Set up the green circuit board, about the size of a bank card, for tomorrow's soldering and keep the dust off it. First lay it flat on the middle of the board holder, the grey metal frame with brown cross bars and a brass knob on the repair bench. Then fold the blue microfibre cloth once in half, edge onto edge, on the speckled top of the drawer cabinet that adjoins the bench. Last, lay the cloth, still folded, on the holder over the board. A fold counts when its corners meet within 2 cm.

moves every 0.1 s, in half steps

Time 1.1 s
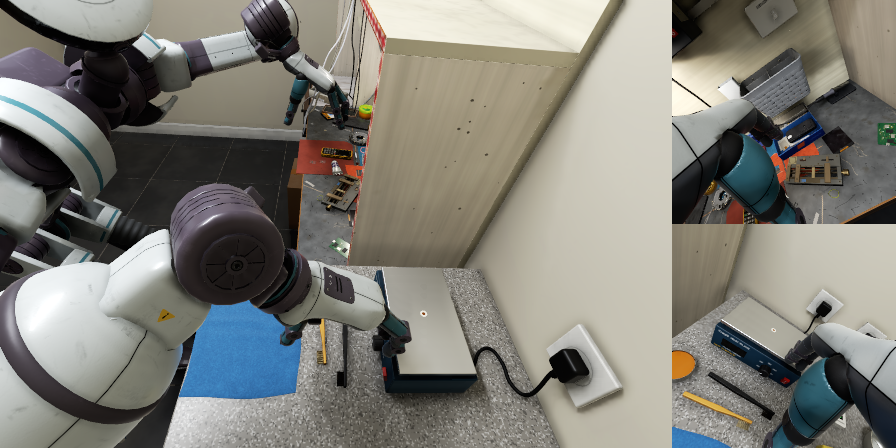C545 R507606299501600500600499503119t521486652i530630654m506630655e392596239 L490599445500600499400500498119t522514652i530370654m506370654e447582554

hold
Li499500500m500502500
Li497500500m500524498
Li495500500m500553482
Li494500499m502565454
Li495500499m503547449
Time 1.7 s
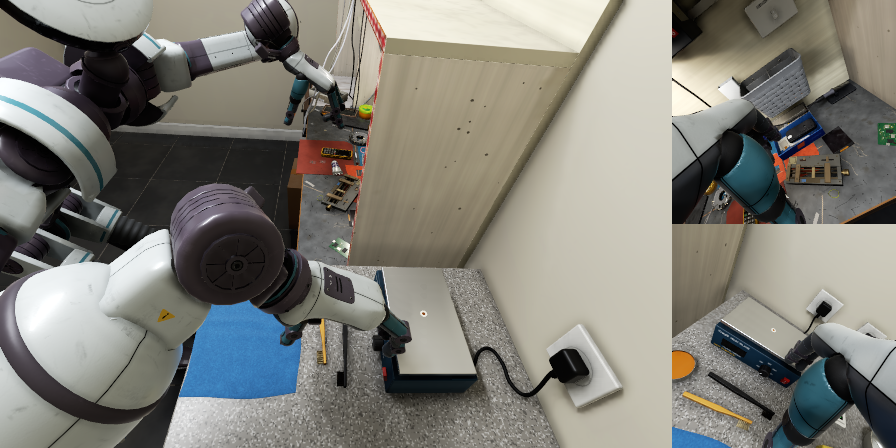C545 R507606299501600500600499502119t521486652i530630654m506630655e392596239 L490599445500600499400500498094t522514652i525372654m506426633e447582554

Lm502520465
hold
Lm500502492
Lm500500494
hold
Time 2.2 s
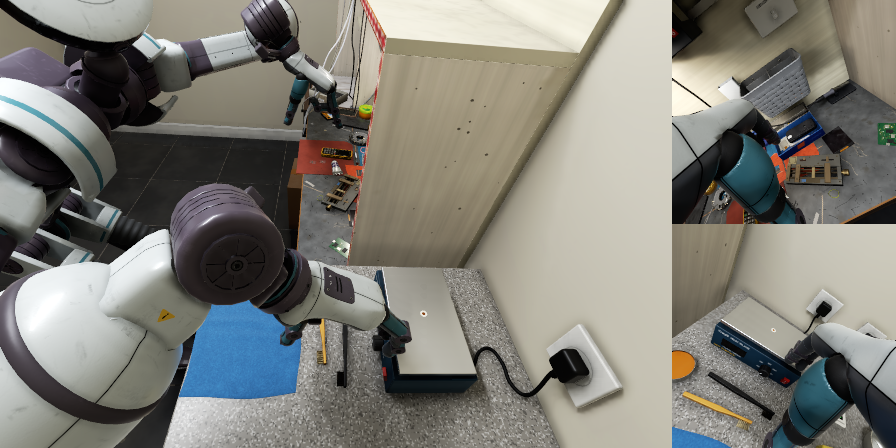C545 R507606299501600500600499502119t521486652i530630654m506630655e392596239 L490599445500600499400500498083t522514652i522376654m508446594e447582554

L500502498500502500500t500498500i499502500
L503508492500510500500t500495501i499506500
L508514483500518500500t500492501i500508500
L511520477500528502500t500491501i500506499
L513524472498534502500t500490500
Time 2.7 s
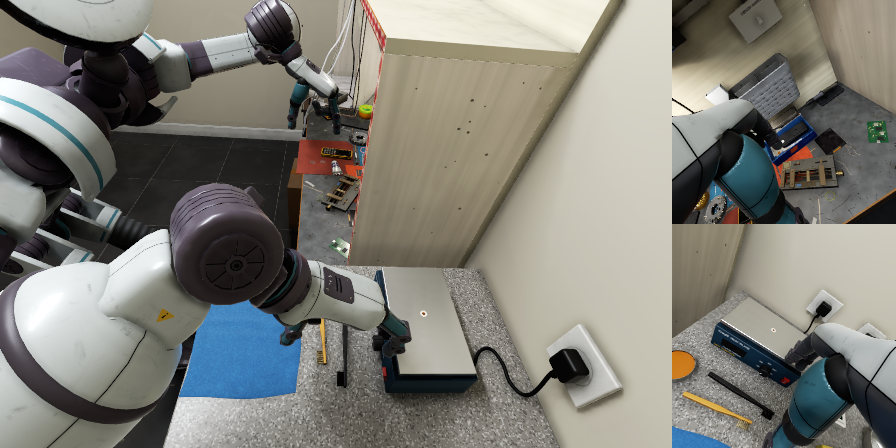C545 R507606299501600500600499502119t521486652i530630654m506630655e392596239 L492601442500600500401500510069t522505653i522387656m508445593e447584553

L515528468498536502500t500489500i500504499
L515528468498536500500t500489500i500507499
L514530464498536500500t500490500i500509495
L516530464498536502500t500491496i501510490e506524495
L518534460498536502500t501490489i502509486e511522489
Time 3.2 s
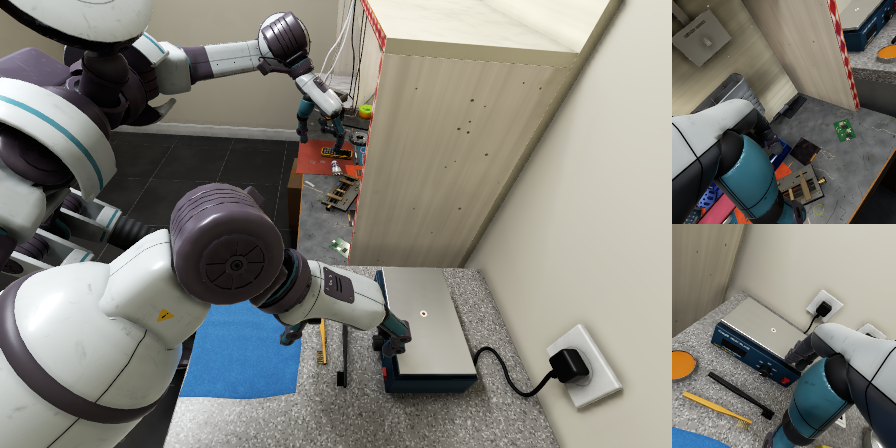C545 R507606299501600500600499502119t521486652i530630654m506630655e392596239 L495609433498600500409498542045t522488652i522400650m508445593e448591552

L519536458496536502500t502490484i502507487
L517536458496536502500
L518534462498536500500t501495490i501503495
L514528466498538500500t500497497i500501500
L511524473498536502500t500494499i500505500m500500497
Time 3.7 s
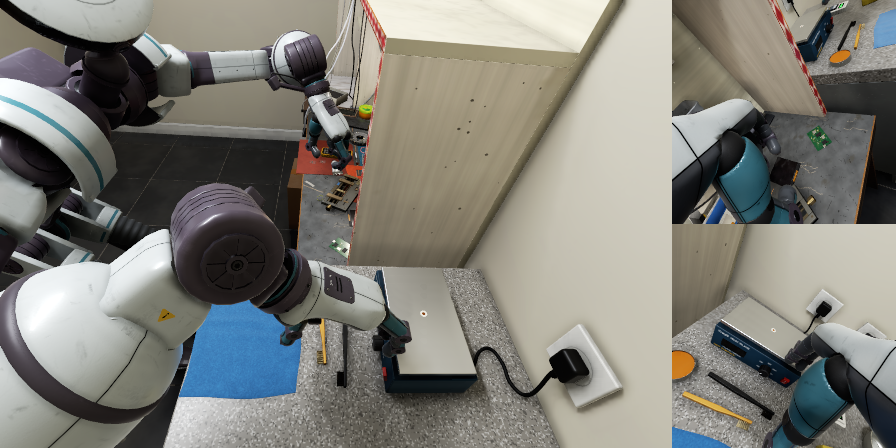C545 R507606299501600500600499502119t521486652i530630654m506630655e392596239 L500618423496600500428497569029t524476634i524408636m508445593e453598547

L511520475498536502500t500499500i500499500m501500500
L511522475498536502500t500498500i500502498m500500499e512514485
L511522473498536502500t500501499i500498499m500500502
L513522472498536500500t500501499m500500501
L513524470498536502500
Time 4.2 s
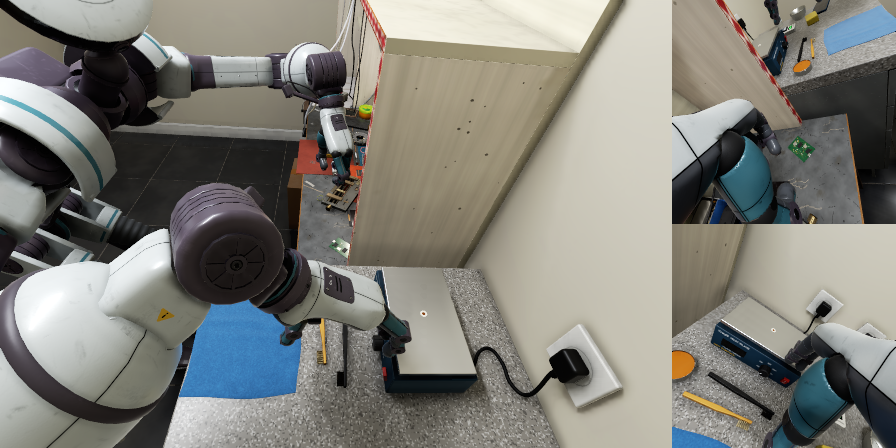C545 R507606299501600500600499502119t521486652i530630654m506630655e392596239 L503623416495600501454497589027t524474634i525409635m509446593e457602541

L513524470498536502500t500501499
L513526470498536502500
L513526468498536502500
L513526468498536502500
L513526468500536502500e527512457
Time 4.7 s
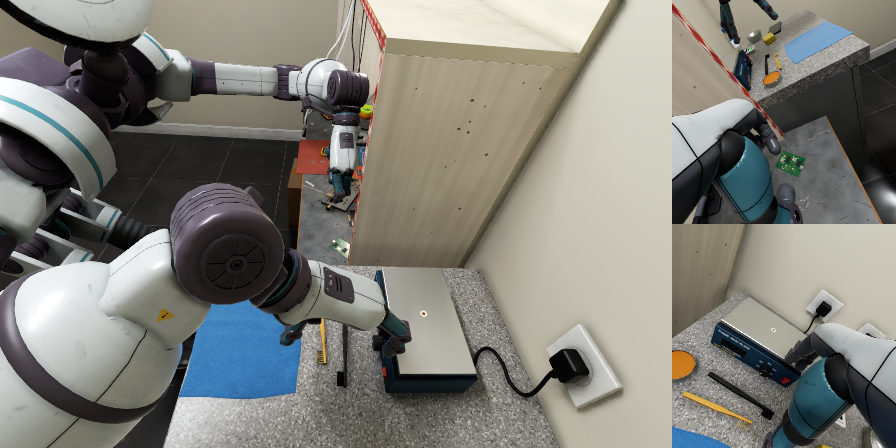C545 R507606299501600500600499502119t521486652i530630654m506630655e392596239 L506630408494600501486498599028t524475633i525408635m509446593e464608531

L515526468500536502500e529510455
L514526466500536500500
L514528466500536502500
L515526468498536502500
L515526468498536502500
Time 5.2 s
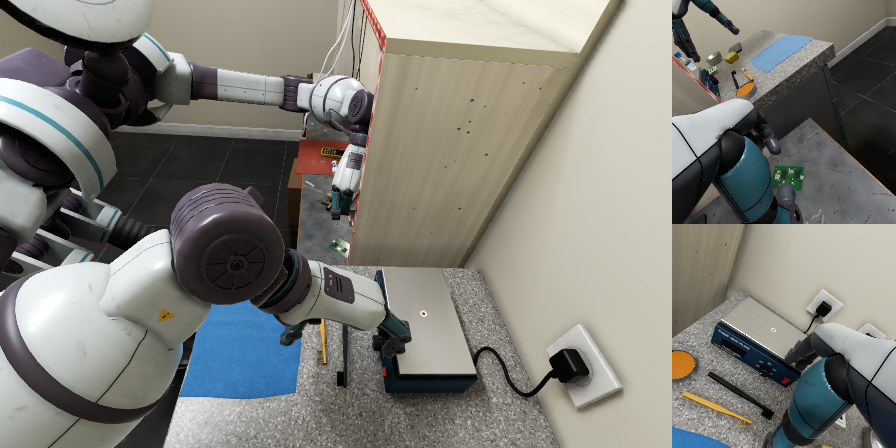C545 R507606299501600500600499502119t521486652i530630654m506630655e392596239 L510637400493600503519498598028t524475633i525408635m509446593e471612518

L513526468500536500500
L512526466500536500500
L512526466500534502500e525502439
L515526468500534502500e523498439
L513524470500532500500
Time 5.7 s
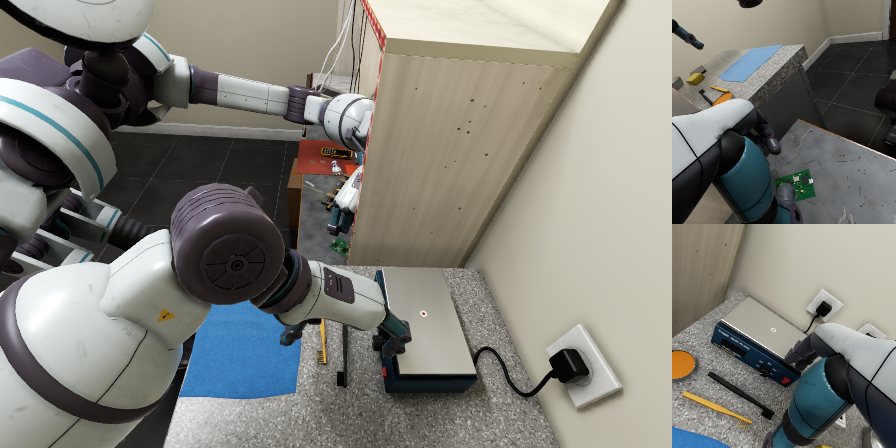C545 R507606299501600500600499502119t521486652i530630654m506630655e392596239 L513644391493600504550500587028t524475633i525408635m509446593e477614502

L510520477500526500500
L506514483502518500500
L503506492
L500500498500502500500
hold
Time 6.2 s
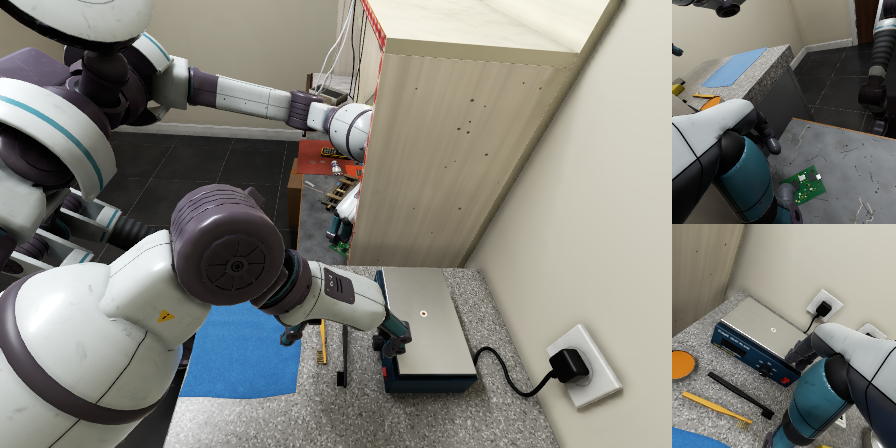C545 R507606299501600500600499502119t521486652i530630654m506630655e392596239 L515647388493600506562500579028t524475633i525408635m509446593e480615494

L500500500500500500500
L502506500
L502524502
L502542504
L503552506
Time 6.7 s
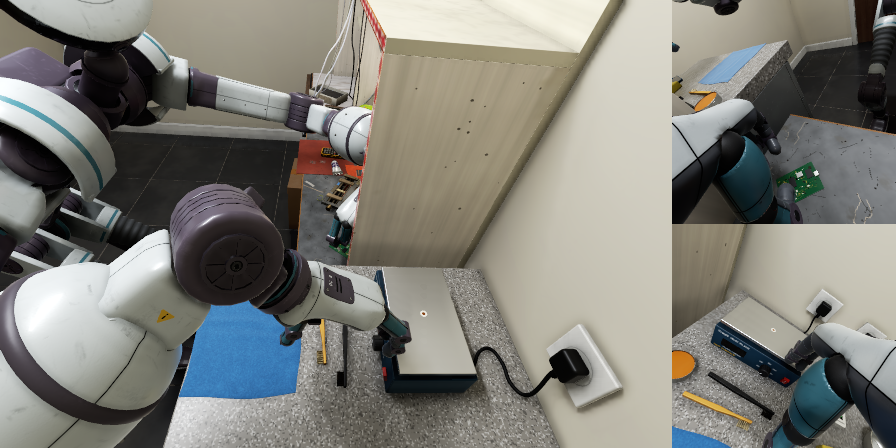C545 R507606299501600500600499502119t521486652i530630654m506630655e392596239 L515652388493600506562500579028t524475633i525408635m509446593e479617495

L502550504e494518503
L502538504
L500526502
L500520500
L500518500
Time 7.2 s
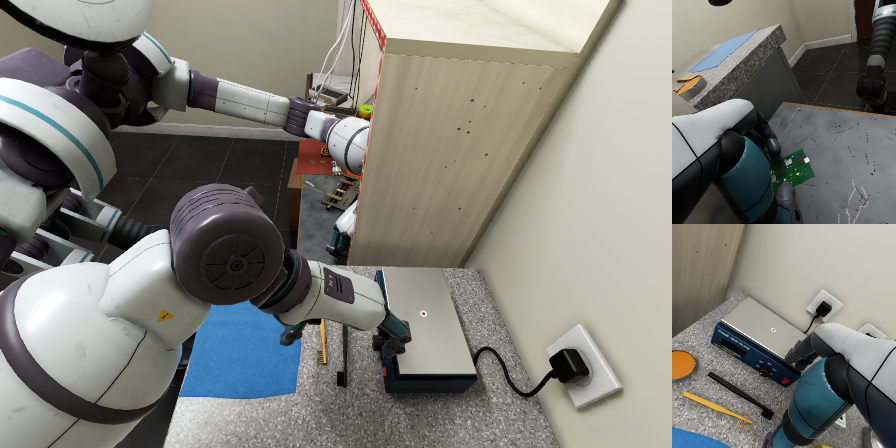C545 R507606299501600500600499502119t521486652i530630654m506630655e392596239 L515661389493600506562500579028t524475633i525408635m509446593e478621495

L500518500
L500516500
L500510500
hold
hold
Lt500498500i500501501
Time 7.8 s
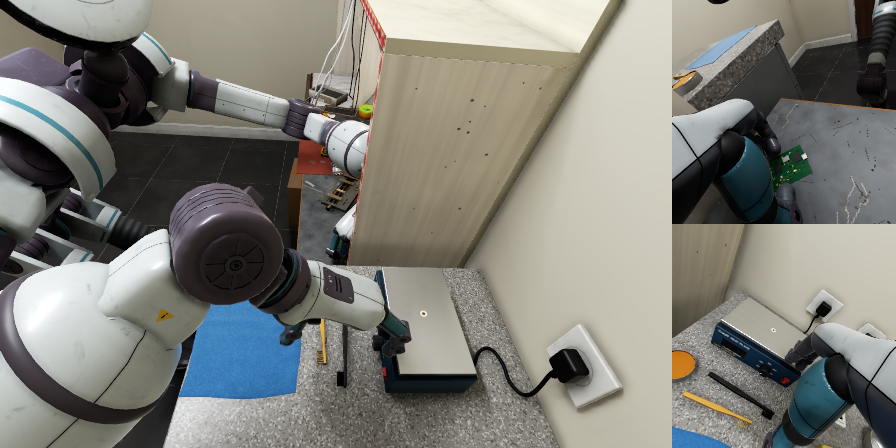C545 R507606299501600500600499502119t521486652i530630654m506630655e392596239 L515663389493600505562500579028t524475633i525409634m509446593e477622495

Lt500495500i500504501
hold
Lt500496500i500504501
L500506502t500502500i500500501
Lt500500499i500502500m500500499
Lt500498499i500503499m500501496
hold
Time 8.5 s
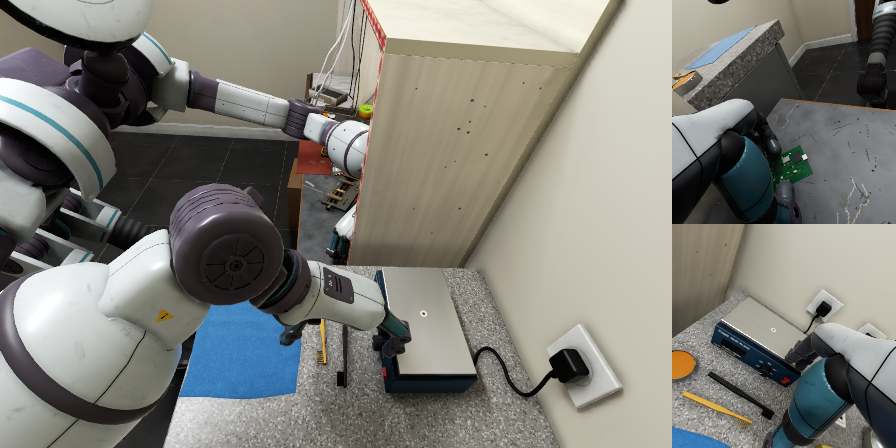C545 R507606299501600500600499502119t521486652i530630654m506630655e392596239 L515664389493600505562500579023t524472633i525411634m509446590e477622495

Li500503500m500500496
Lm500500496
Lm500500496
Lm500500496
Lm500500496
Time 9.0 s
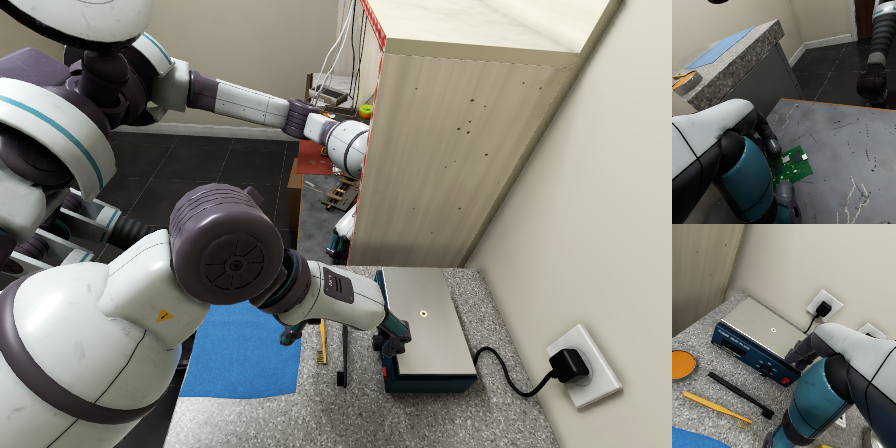C545 R507606299501600500600499502119t521486652i530630654m506630655e392596239 L515663389493600505562500579023t524472633i525411634m509446584e477622495

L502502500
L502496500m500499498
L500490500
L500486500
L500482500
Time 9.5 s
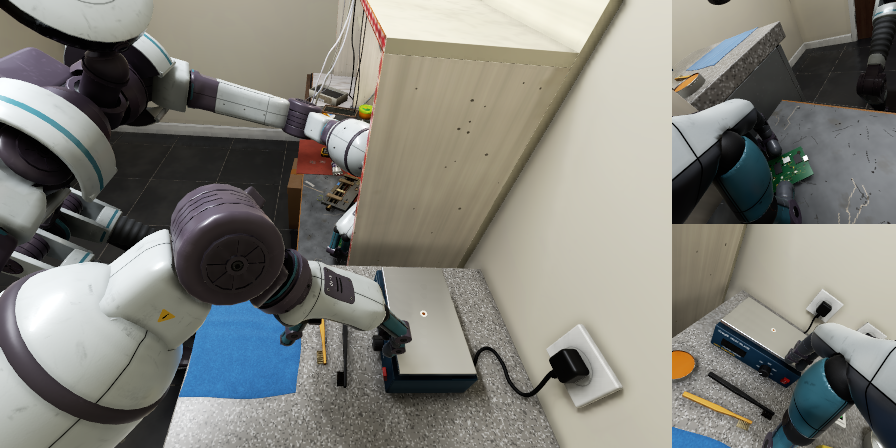C545 R507606299501600500600499502119t521486652i530630654m506630655e392596239 L516661389493600506562500579023t524472633i525412635m509445581e477622495

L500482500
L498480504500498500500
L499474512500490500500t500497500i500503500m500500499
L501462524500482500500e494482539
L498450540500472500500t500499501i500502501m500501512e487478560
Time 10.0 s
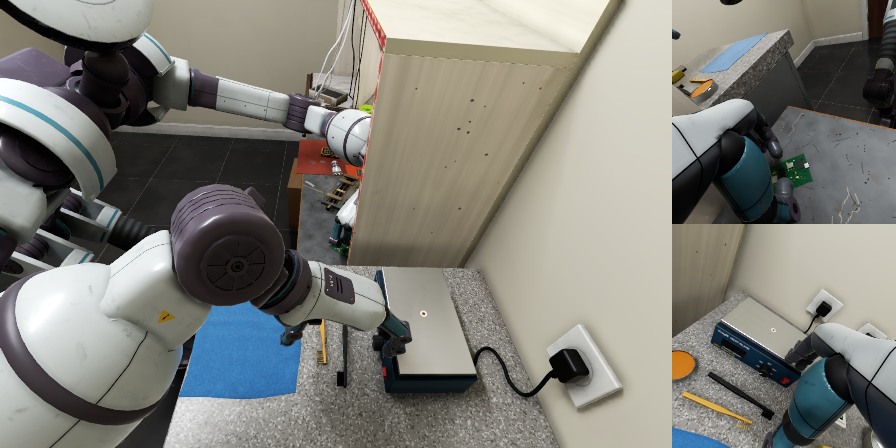C545 R507606299501600500600499502119t521486652i530630654m506630655e392596239 L515654392493600505554499584017t524468633i526416635m509445581e477619499

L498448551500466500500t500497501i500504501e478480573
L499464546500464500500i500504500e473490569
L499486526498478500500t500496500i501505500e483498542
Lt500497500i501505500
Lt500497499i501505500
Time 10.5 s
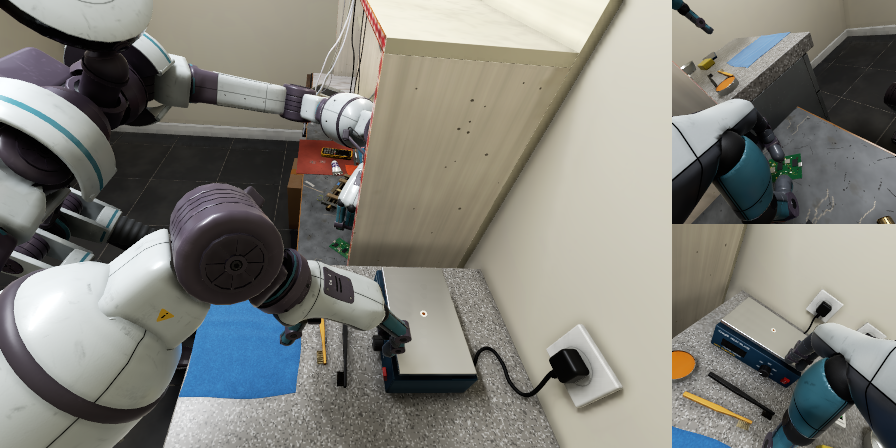C545 R507606299501600500600499502119t521486652i530630654m506630655e392596239 L515648399493600503537500593009t524464634i527423635m509446593e473616512

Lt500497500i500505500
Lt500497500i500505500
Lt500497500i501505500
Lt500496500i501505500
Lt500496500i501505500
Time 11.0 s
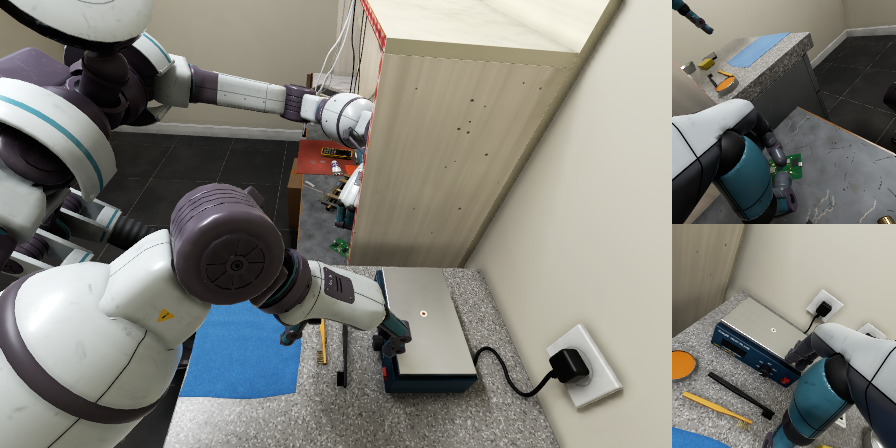C545 R507606299501600500600499502119t521486652i530630654m506630655e392596239 L515648399492600503537500593000t524459633i528431635m509446593e473616512

Lt500496500i500505500
Lt500495500
L500500500500496500500t500501500i499492500
L500500498500488500500t500506500i499487500
L500502498500480500500t500510500i498486500
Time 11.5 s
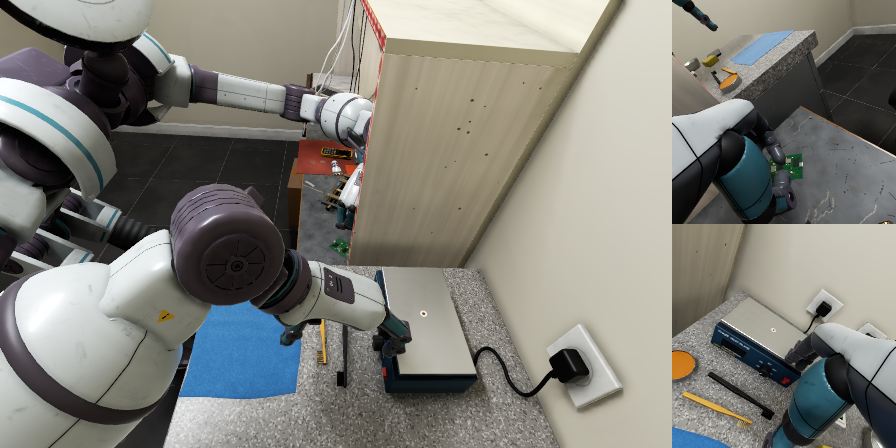C545 R507606299501600500600499502119t521486652i530630654m506630655e392596239 L515648399492600503531500595004t524459634i527424635m509446593e472616512

L500504498500472500500t500511502i498488500
L498504496500466500500t500511502i498489500
L500504496500462498500t500510501i499490500
L500504496498462498500t500508500
L500504496498462498500t500504499e483498530
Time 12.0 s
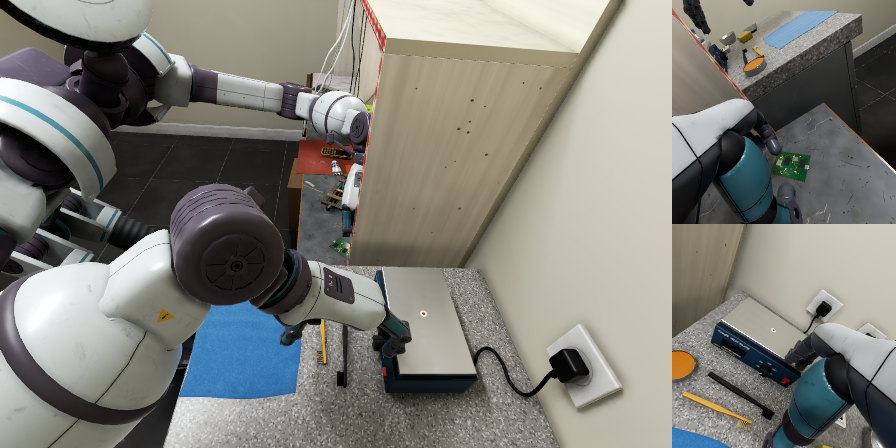C545 R507606299501600500600499502119t521486652i530630654m506630655e392596239 L515649398492600500500500600027t524475635i525409635m509446593e469618519

L500504498498462500500t500501498
L500502496500462498500
L498504496500462498500t500500499
L498504496500464498500
L500504496498464500500
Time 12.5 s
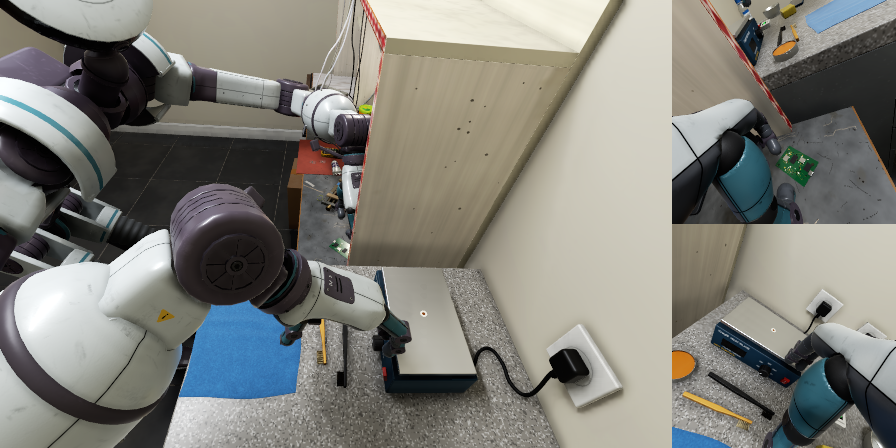C545 R507606299501600500600499502119t521486652i530630654m506630655e392596239 L515650397492600498466500594027t524475633i525409635m509446593e466617524

L500504496498462500500
L500504496500462498500
L498504496500462498500e497498506
L500504496500462498500
L500504496500464498500
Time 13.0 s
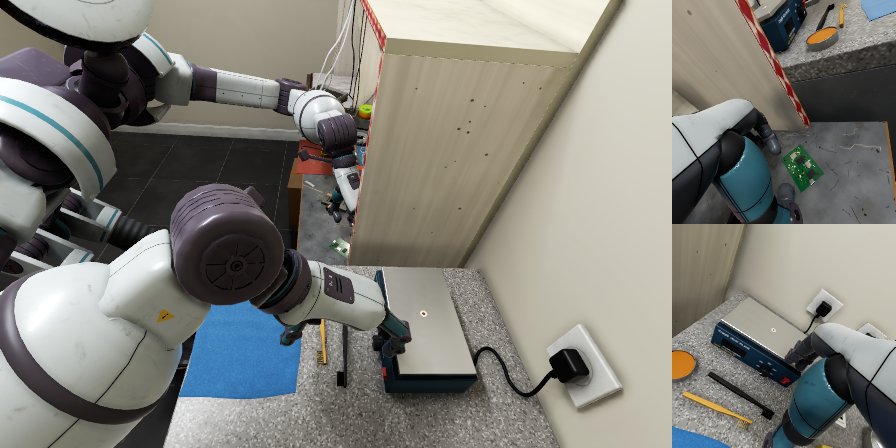C545 R507606299501600500600499502119t521486652i530630654m506630655e392596239 L515650396494600494436501577027t524475633i525409635m509446593e464618526

L499504494500464498500
L498504496500462500500
L498504496500462500500
L500504496502462498500
L500504496502462498500e512504479
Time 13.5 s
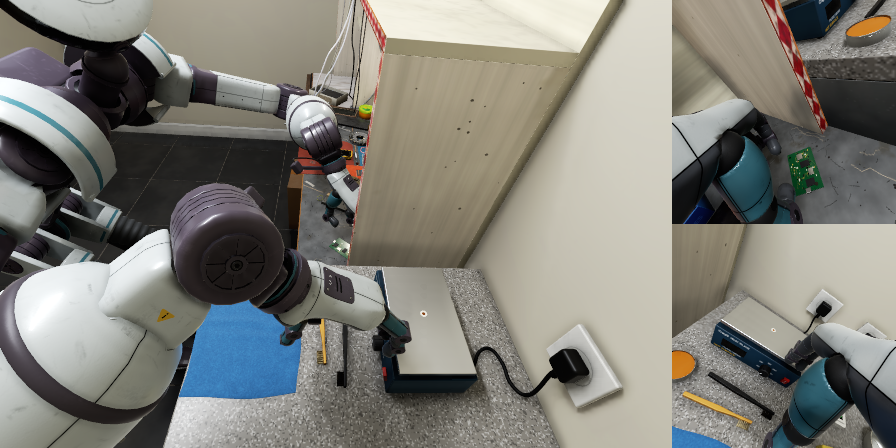C545 R507606299501600500600499502119t521486652i530630654m506630655e392596239 L515651395497600492414501551027t524475633i525409635m509446593e465621523

L497504494502464500500
L499502494502464500500
L499504494502462500500
L497504494502462498500
L498504496502464498500
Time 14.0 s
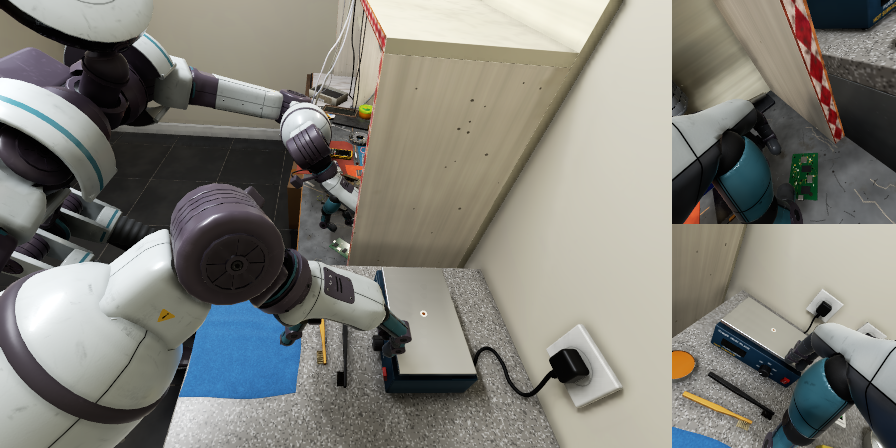C545 R507606299501600500600499502119t521486652i530630654m506630655e392596239 L514652393500600491402501519027t524475633i525409635m509446593e468624516

L498504496502464500500e516506464
L498504496502462500500
L497504494502462500500
L497506494502464500500
L499504494502464500500
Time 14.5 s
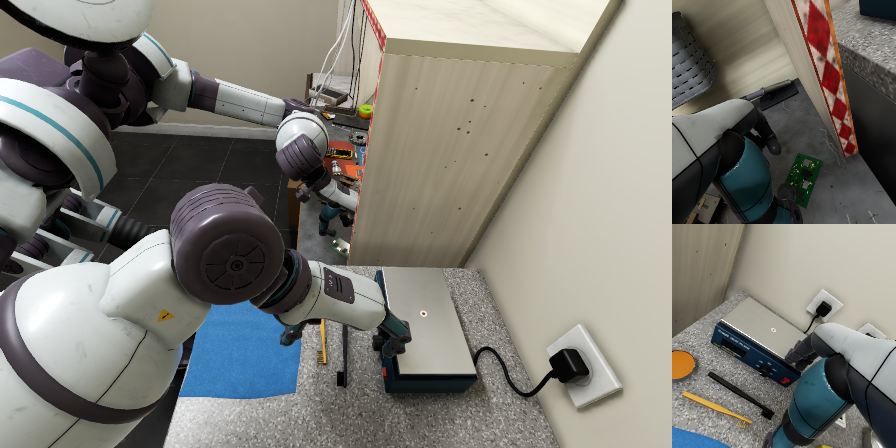C545 R507606299501600500600499502119t521486652i530630654m506630655e392596239 L514653392503600491401501485027t524475633i525409635m509446593e471627506

L500504496502462500500e517498456
L498504496502462500500e522482459
L498502496502462500500e526468463
L500504496502462502500e528460463
L501502494502464502500e532436466
